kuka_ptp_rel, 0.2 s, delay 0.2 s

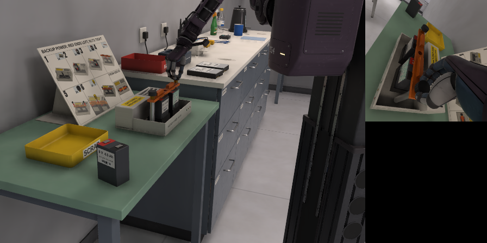R joints -3 114 -57 93 13 37 58, 292 -490 151, 1 0 -100, 80 60 0, 20, tips 13 23 104, 20 55 105, 4 55 105, -8 34 51, -18 33 45. Torso joints 742. Base. Camera 548 866 484, -19 -92 -35, -98 19 4

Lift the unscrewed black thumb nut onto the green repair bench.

PTP_REL {A1 -4.51, A2 -2.44, A3 8.78, A4 -4.42, A5 -9.08, A6 8.21, A7 -3.15}
GRIP(5.1)
SET_ring({ring_x 0.1, ring_y 0.4, ring_z -1.4})
SET_little({little_x -0.3, little_y 1.0, little_z -1.2})
